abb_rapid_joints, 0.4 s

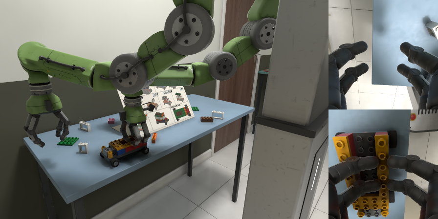R joints -55 5 36 50 36 -112 -86, 345 178 51, 0 0 -100, -100 5 0, 10, tips 18 -13 130, 18 13 130, -18 12 129, -18 -11 129. L joints 30 0 44 58 135 127 -163, 468 425 112, 0 0 -100, 5 -100 0, 45, tips 19 31 147, 18 -30 147, -18 -31 147, -18 30 147. Torso joints 767. Base. Camera -237 587 413, 69 -66 -31, -69 -72 0
T_ROB_R: MoveAbsJ [-54.8,5.2,35.8,50.4,36.5,-111.7,-86.0], vmax, fine, tool0;
T_ROB_R: g_MoveTo 10.0;
T_ROB_R: Set_thumb [18.4,-13.3,129.6];
T_ROB_R: Set_index [18.4,12.8,129.8];
T_ROB_R: Set_middle [-18.4,11.9,129.4];
T_ROB_R: Set_ring [-18.4,-11.1,129.3];
T_ROB_L: MoveAbsJ [30.2,-0.2,43.9,58.1,134.7,127.1,-162.7], vmax, fine, tool0;
T_ROB_L: g_MoveTo 45.2;
T_ROB_L: Set_thumb [18.6,30.8,146.6];
T_ROB_L: Set_index [18.4,-30.4,146.9];
T_ROB_L: Set_middle [-18.4,-30.9,146.6];
T_ROB_L: Set_ring [-18.4,30.5,146.7];
Set_torso [766.9];
Set_base [0.0,0.0,0.0];

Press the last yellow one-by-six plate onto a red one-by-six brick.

T_ROB_R: MoveAbsJ [-54.8,5.3,35.8,50.3,36.5,-111.8,-85.9], vmax, fine, tool0;
T_ROB_R: g_MoveTo 14.1;
T_ROB_R: Set_thumb [18.4,-15.9,129.9];
T_ROB_R: Set_index [18.4,15.2,130.0];
T_ROB_R: Set_middle [-18.4,14.3,129.6];
T_ROB_R: Set_ring [-18.4,-13.2,129.5];
T_ROB_L: g_MoveTo 45.7;
T_ROB_L: Set_thumb [18.6,31.4,146.5];
T_ROB_L: Set_index [18.4,-30.6,146.9];
T_ROB_L: Set_middle [-18.4,-31.4,146.6];
Set_base [0.2,0.0,0.0];
